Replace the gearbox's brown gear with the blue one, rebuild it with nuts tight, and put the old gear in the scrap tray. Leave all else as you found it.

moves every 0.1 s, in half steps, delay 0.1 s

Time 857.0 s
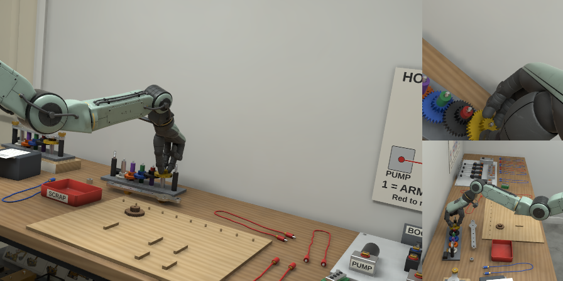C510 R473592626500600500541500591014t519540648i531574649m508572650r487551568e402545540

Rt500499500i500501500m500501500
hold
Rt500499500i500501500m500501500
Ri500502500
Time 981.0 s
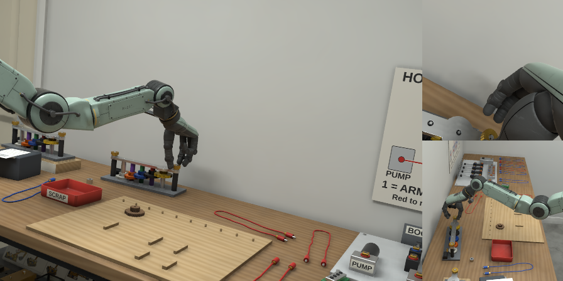C510 R483585627505600506561492579036t519525650i531580650m508581650r487549579e402544540

R515498527t501506499
R524500518t499507499
R528500506t498505499
R531500494t497503499
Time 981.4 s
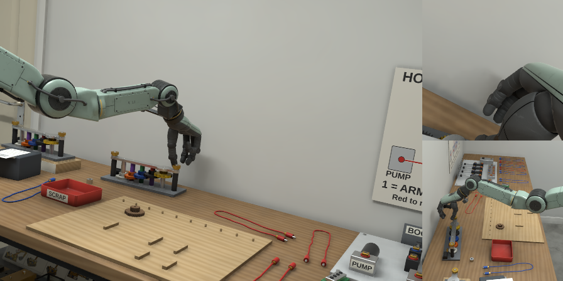C510 R487585633504600506561493579030t523531649i531580650m508581650r487549579e405535544

R526500482
R519500474t496500500
R506502472499500502500t498498500
R498502471496500503500t498496501
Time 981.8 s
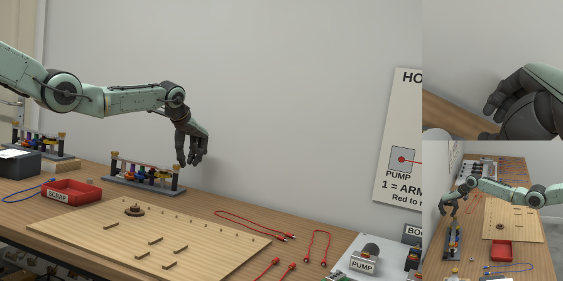C510 R492585628504600506561493579025t520536648i531580650m508581650r487549579e409532543

R487502474494500503500t499495501
R476504478493500505500t500493501
R467504486495500504500t501494501
R459506496495498504500t503495501
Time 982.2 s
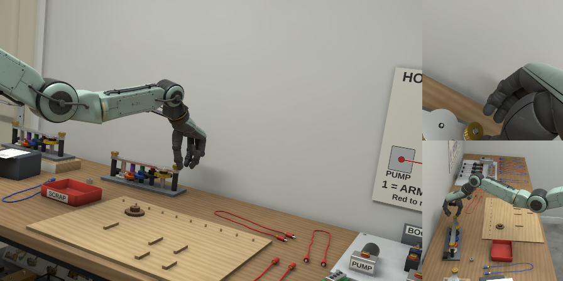C510 R488586623502600502562497579029t517532648i531580650m508581650r487549579e407537540

R470506500496480503500
R488502500497456501500t501500500
R501498498499448502500t500502500
R504496500501450503500
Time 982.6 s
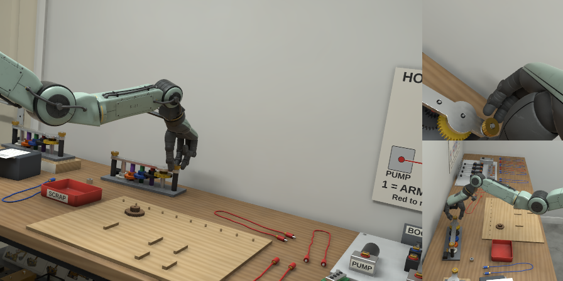C510 R483587622500600500543500590032t519529649i531580650m508581650r487549579e407539539

R502498501502458501500t500502500
R500496500500478500500
R498498499500494500500
hold
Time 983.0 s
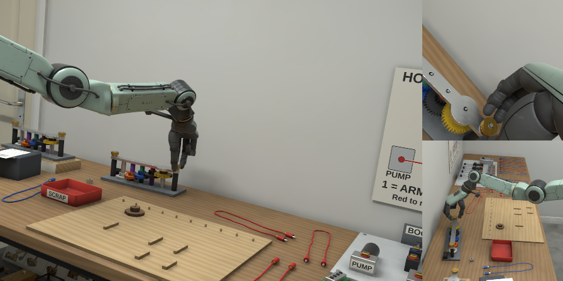C510 R483586622500600500520500598030t519531649i531580650m508581650r487549579e413528540

R500500500
hold
Rt500501500m500499500
Rt500505500i500497501m500495500
R502500501500502500500t500506500i500496501m500494500
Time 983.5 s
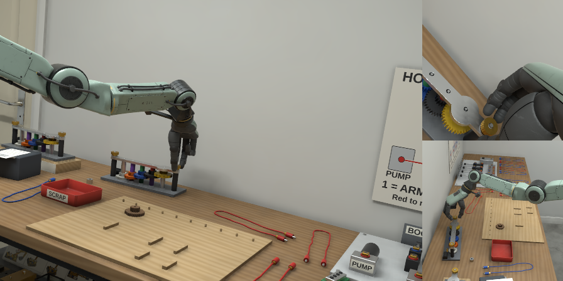C510 R483587622500600500520500598030t519532649i531580650m508581650r487549579e413528540

R502500501500504500500t500505500i500495500m500494500
R500500500500504500500t500500499i500493500m500494500
R500500500500506500500i500493500m500494500
R500500500500510500500i500496499m500499499
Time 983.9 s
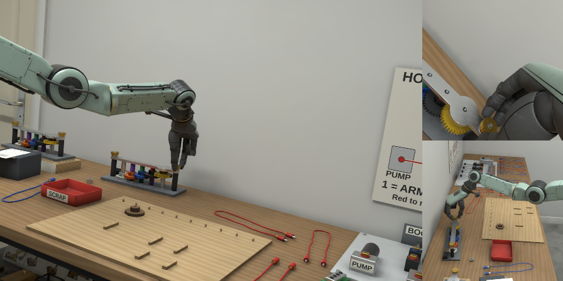C510 R483587622500600500522500598020t520535649i531575650m508574651r487549579e413529540

R498500499500518500500t501510498i499497498m500496497
R498500499500528500500t502521495i498493497m499492496r500500497
R498500499500542500500t503530491i497488496m499486494
R500500500500556500500i498488496r500500496
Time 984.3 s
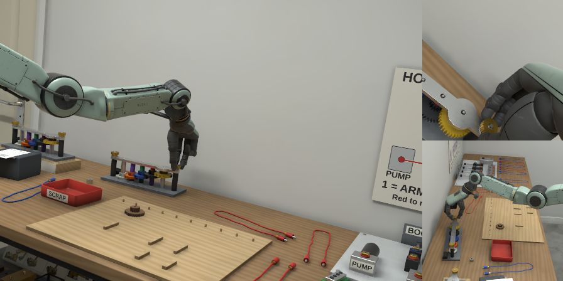C510 R483587623499600500536500593017t519537648i531572650m508573650r487549578e410535539

R500500500498560499500i498487495m499485493r500500497
R501500503498560499500m499484493r500500497
R501500503498562499500t506525490r500500497
R500498500498564499500t507526491m500486494r500501497
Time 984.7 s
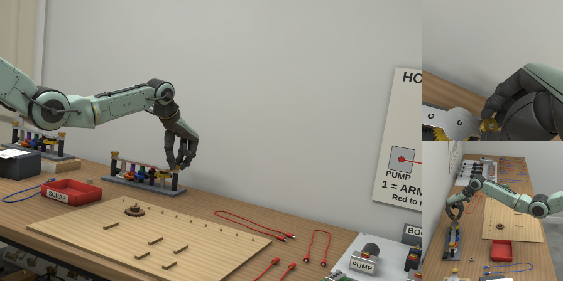C510 R483587623499600500573500569014t516539648i531571649m507572650r487549574e402543541

R500498500498564499500
R502498501498566499500t508526491r500501497
R502498501498564499500
R500498500498558499500
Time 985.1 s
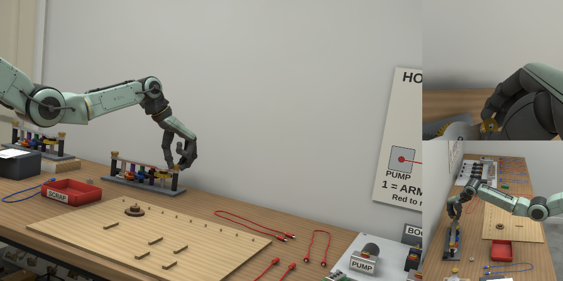C510 R483587623499600501597501526013t515539648i532570649m508573650r487550570e398541548

R500500500498552499500t510526491m499485493r500501498
R500500500498540499500
R500498500
R500498500500504500500
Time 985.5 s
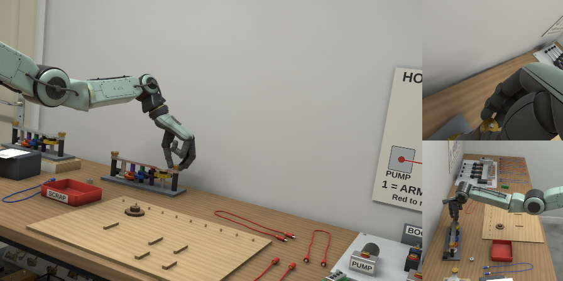C510 R483587623500600500599500487013t516539648i532570649m507572650r487551568e398529556

R501498498500502500500t510526491r500501500
hold
hold
R500498500500498500500t506515496i498494498m500492497
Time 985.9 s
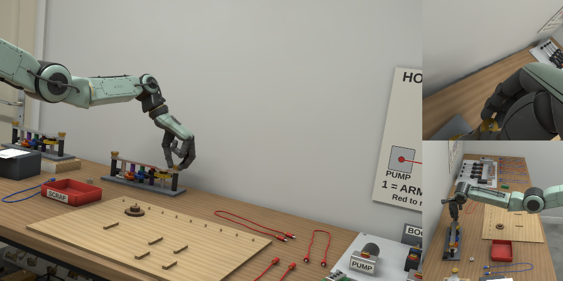C510 R483587623500600500599500485013t517539648i532570649m507572650r487552567e398528556

Rt500501500i500499500m500499500
R500500500500494500500t499500500i500501500m500501500
R500500500500484500500t499500500
R498500499500468500500t500500499i500501499m500501499
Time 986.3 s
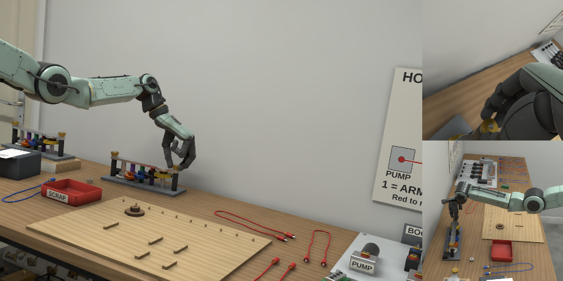C510 R483587623500600500599500488016t516537649i532571650m507573650r487552567e398529556

R500500500500454500500i500501500
R500500500500446500500t500496500i500504500m500504500
R501500498502440501500t501494500i499508500m501507500r500498505
R501500498502436501500t503494500r500497508
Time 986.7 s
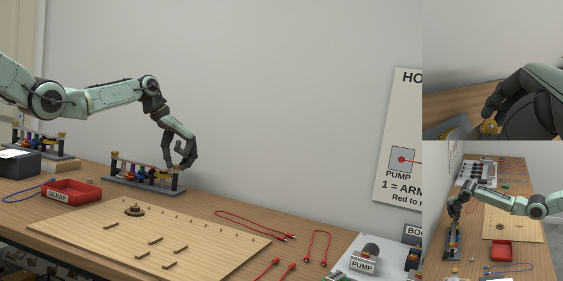C510 R483587623500600499598500520021t517535648i532574649m507576650r487552567e397540549

R501500498502436501500t502498500m501503500r500497508
R500502500502436501500r500499506
R500500500502438501500t501502500r500500504
R501500498502438501500i500500501r500500503
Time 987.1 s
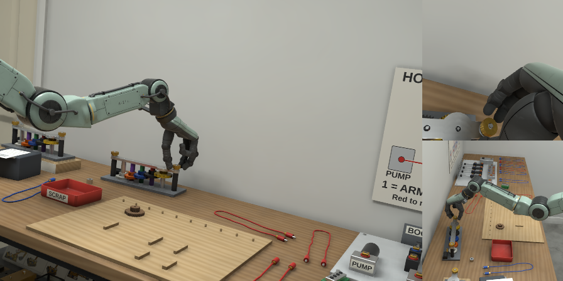C510 R483587623500600499576500565032t519530648i531581649m508581650r487548577e401544542

R501500498502438501500
R501500498501442503500
R500498500501448503500
R500498500501462503500
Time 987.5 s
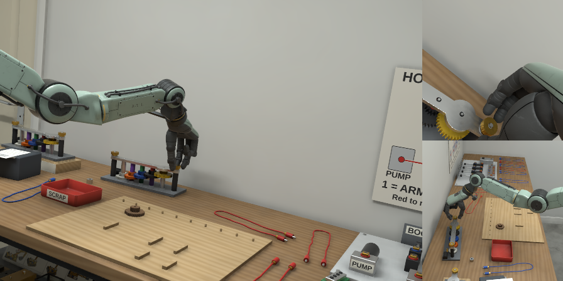C510 R483587622501600499539500592030t520532648i531581650m508581650r487548579e409536540

R500498500502482501500
hold
hold
hold
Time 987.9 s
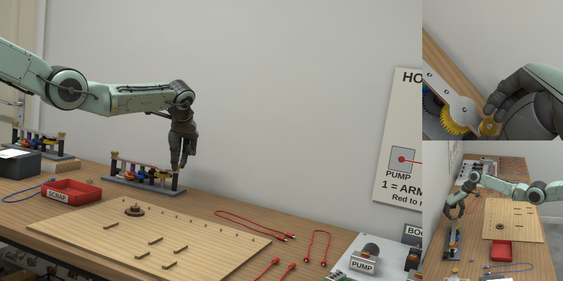C510 R483586622500600500522500598030t520532648i531581650m508581650r487548580e413529540

Rt500502500i500496500m500497500
R500502500499502502500t500504500i500494500m500495500
R500500500499504502500i500494499m500495500
R498500499500506500500t500503500i500494499m500495500
R498500499500508500500t500503500i500495500m500495500
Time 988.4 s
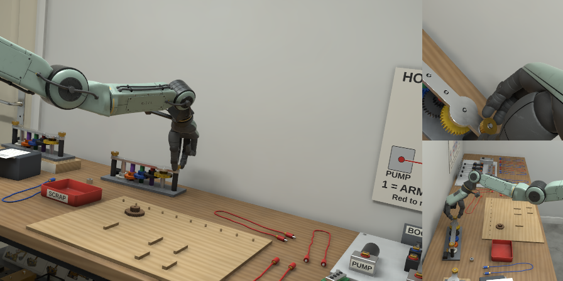C510 R484586623499600500523500597022t520535648i531575650m508577650r487548580e413529540

R500500500500510500500t500498500i499501500m500495500
R500500500500520500500t500504499i499498499m500498499
R500500500500534500500t501515496i498494498m500495497r500501497
R498500499500546500500t503524492i498488496m499491495r500500496
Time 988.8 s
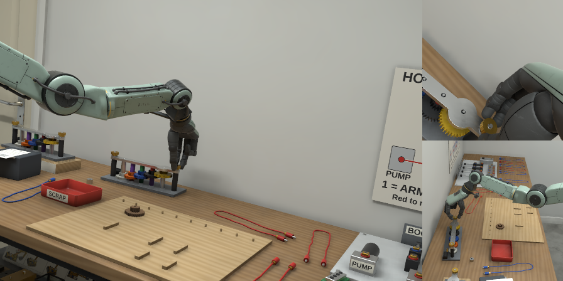C510 R483587623499600500533500594020t519535648i531574650m508573650r487548580e410534540

R498500499498556499500t504522493i499490497
R499500502498562499500t505522493i499489496m499489495r500500497
R502498501498564499500t506520494i498491497r500500497
R499498502498564499500t508523493i497490497m500488495r500500497
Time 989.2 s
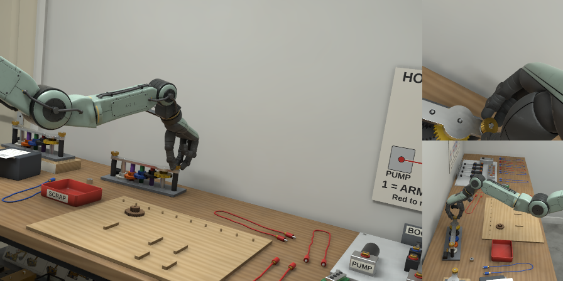C510 R483587622499600500568501573015t516538647i531571649m508574649r487548575e403543541

R500498500498564499500t508524492i497490497m500488495r500501497
R502498501498564499500t508522493r500501497
R500498500498564499500t508523492i498490496r500501497
R500498500498562499500r500501497
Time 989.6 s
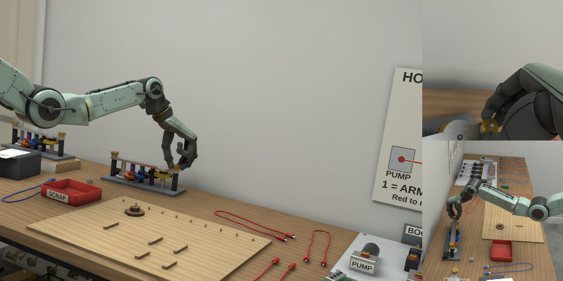C510 R483587623499600500595501532014t516539648i531571649m508573649r487549571e398542547

R500498500498554499500t509524491m499487494
R501498498498546499500
R501498498498532499500t511524492r500501499
hold
